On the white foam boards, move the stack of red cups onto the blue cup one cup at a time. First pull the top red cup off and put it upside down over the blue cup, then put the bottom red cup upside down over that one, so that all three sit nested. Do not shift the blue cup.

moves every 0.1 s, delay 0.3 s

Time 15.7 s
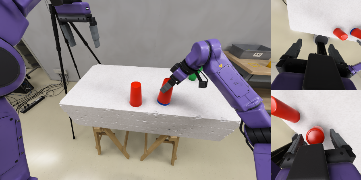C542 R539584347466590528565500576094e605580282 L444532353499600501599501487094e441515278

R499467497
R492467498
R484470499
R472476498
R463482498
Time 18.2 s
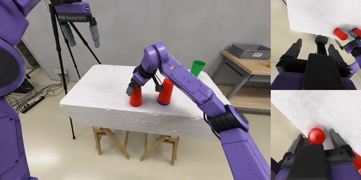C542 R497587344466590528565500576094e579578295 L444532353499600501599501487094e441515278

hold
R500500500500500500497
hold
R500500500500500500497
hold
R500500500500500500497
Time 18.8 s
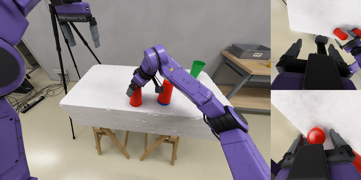C542 R497588344466590528565500576091e579579295 L444532353499600501599501487094e441515278

hold
R500500500500500500497
hold
R500500500500500500497
hold
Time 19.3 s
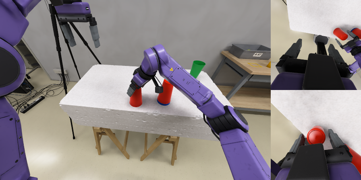C542 R497588344466590528565500576085e579579295 L444532353499600501599501487094e441515278

R500499500500500500497
hold
R500499499500500500497
R500500499
R500500499500500500497
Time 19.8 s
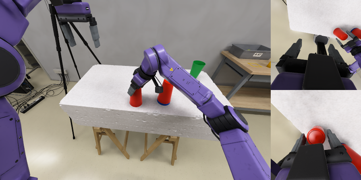C542 R497588344466590528565500576076e579579295 L444532353499600501599501487094e441515278

hold
R500500500500500500497
hold
R500500500500500500497
hold
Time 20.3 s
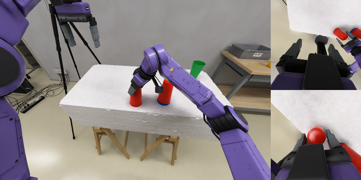C542 R497588344466590528565500576070e579579295 L444532353499600501599501487094e441515278

R500500500500500500497
hold
R500500500500500500497
hold
R500500500500500500497
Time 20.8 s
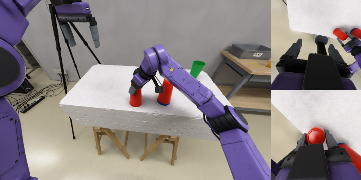C542 R497588344466590528565500576061e579579295 L444532353499600501599501487094e441515278

hold
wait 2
R501495500
R501489500
R501482500
R500477499
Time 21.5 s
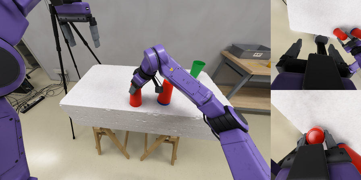C542 R497588344466590528565500576057e579579295 L444532353499600501599501487094e441515278

R501473498
R501470498
R502467499
R502465501
R505462501
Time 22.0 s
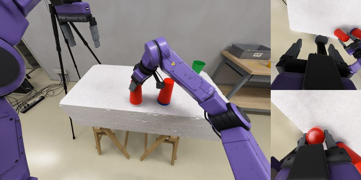C542 R497581344466590528565500576057e578574295 L444532353499600501599501487094e441515278

R508461499
R511459499
R513458500
R517458501
R520460502
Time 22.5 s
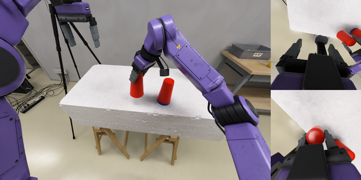C542 R499567344466590528565500576057e577564294 L444532353499600501599501487094e441515278

R525463503
R528467502
R533471503
R537475503
R539481503
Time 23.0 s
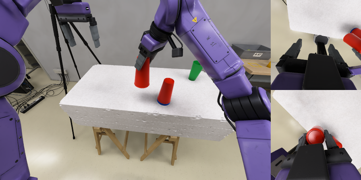C542 R506551344466590528565500576057e577553291 L444532353499600501599501487094e441515278

R540487502
R540492503
R539496503
R537500504
R534503504
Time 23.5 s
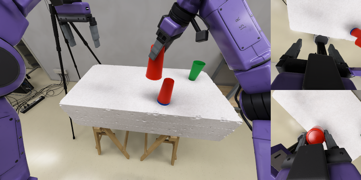C542 R520542346466590528565500576057e583546287 L444532353499600501599501487094e441515278

R529508503
R524511501
R517514501
R511514501
hold
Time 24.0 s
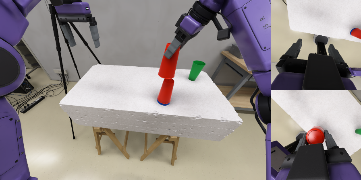C542 R534542347466590528565500576057e591547284 L444532353499600501599501487094e441515278

R501505500
hold
hold
hold
hold
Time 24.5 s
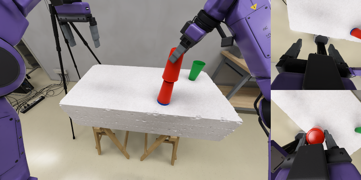C542 R539546347466590528565500576057e595551283 L444532353499600501599501487094e441515278

R501506500
R500512500
R500519500
R500523500
R501528500
R501533500
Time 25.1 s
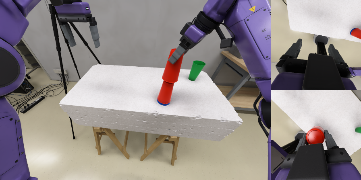C542 R539548347466590528565500576057e596552283 L444532353499600501599501487094e441515278

R500537499
R500538499
R500537498
R501535498
R501530498
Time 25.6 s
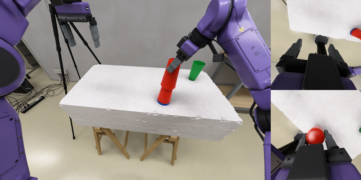C542 R539559347466590529565500576057e600561283 L444532353499600501599501487094e441515278

R501526498
R500522499
R499519499
R498515500
R498512500
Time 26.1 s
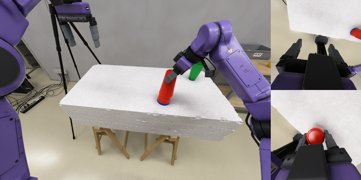C542 R539573347466590529565500576057e604571282 L444532353499600501599501487094e441515278

R499509501
R500507501
hold
hold
hold
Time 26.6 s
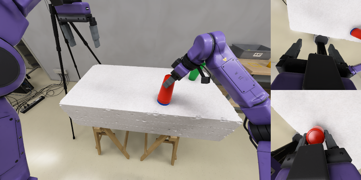C542 R539579347466590528565500576057e605575282 L444532353499600501599501487094e441515278

hold
R500500500500500500537
hold
hold
hold
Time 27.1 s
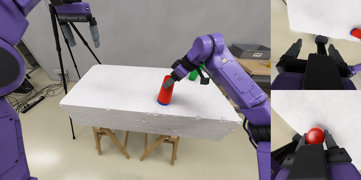C542 R539580347466590528565500576057e605576282 L444532353499600501599501487094e441515278

R500499499
R501495498
R503489496
R507480494
R509472491
R512465489
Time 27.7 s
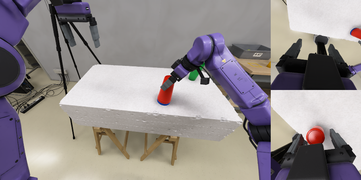C542 R539580347466590528565500576094e605575282 L444532353499600501599501487094e441515278

R514459488
R516456486
R516455485
R516456486
R514459488
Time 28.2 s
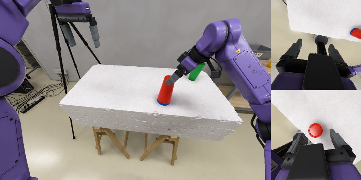C542 R543569344466590529565500576094e607569280 L444532353499600501599501487094e441515278

R512466490
R509475492
R505485495
hold
R501497500
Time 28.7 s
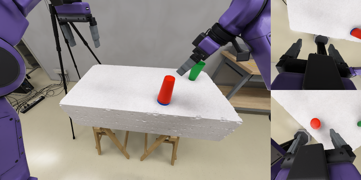C542 R549552338466590528565500576094e607557277 L444532353499600501599501487094e441515278

hold
hold
hold
hold
hold
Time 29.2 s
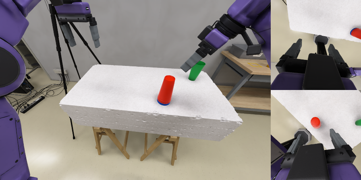C542 R550548337466590528565500576094e607555276 L444532353499600501599501487094e441515278

hold
hold
hold
hold
hold
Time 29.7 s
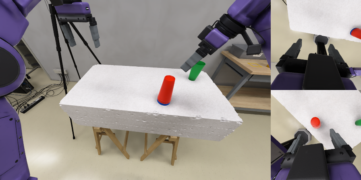C542 R550548337466590528565500576094e607555276 L444532353499600501599501487094e441515278

hold
hold
hold
hold
hold
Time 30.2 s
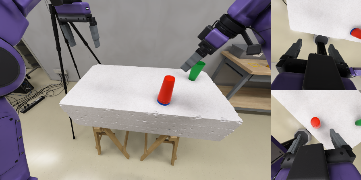C542 R550548337466590528565500576094e607555276 L444532353499600501599501487094e441515278

done
